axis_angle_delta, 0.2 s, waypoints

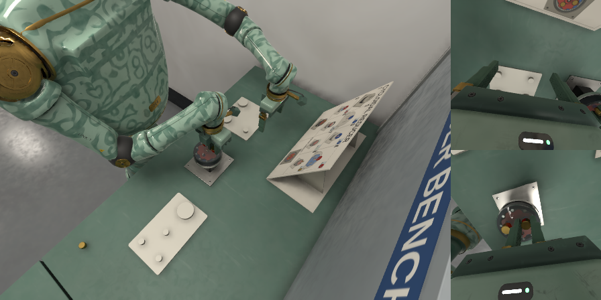R 360 -15 112, 0 0 -100, 96 -29 0, 19. L 494 186 112, 0 0 -100, -27 -96 0, 108. Base. Camera 582 -405 806, -22 49 -84, 91 41 -1

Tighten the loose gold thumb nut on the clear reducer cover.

right position: 0.0 0.0 0.0; rotation: 0.00 0.00 -1.00 33.2; gripper: 3.4
left position: -0.1 0.0 0.0; rotation: 0.01 0.05 1.00 0.9
base: 0.0 0.0 0.0
